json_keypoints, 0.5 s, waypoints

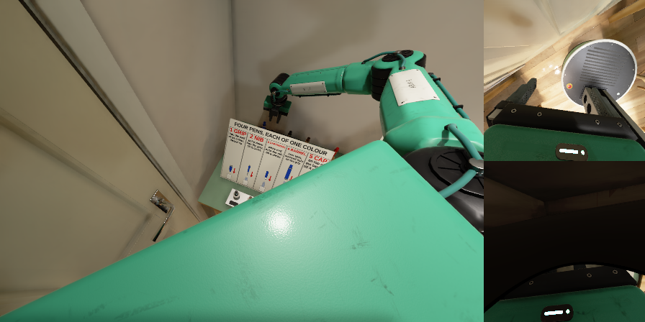R 625 -451 951, 5 -5 -100, -74 -67 0, 26. L 130 289 706, 0 0 -100, 0 -100 0, 110. Base. Head -26 60. Camera 113 -30 1677, 45 -22 -87, -43 -90 0
{"right": {"points": [619.0, -445.0, 1071.1, 641.9, -435.8, 951.5, 608.1, -466.8, 951.4]}, "left": {"points": [129.9, 288.7, 826.2, 130.1, 223.8, 706.2, 130.2, 353.8, 706.2]}, "base": [0.0, 0.0, 0.000], "head": [-0.450, 1.050]}

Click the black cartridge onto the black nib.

{"right": {"points": [622.0, -444.1, 965.8, 645.0, -436.1, 846.1, 611.1, -467.0, 846.3]}, "left": {"points": [130.3, 288.9, 826.0, 130.5, 223.8, 706.1, 130.5, 353.8, 706.0]}, "base": [-0.2, 0.0, 0.000]}
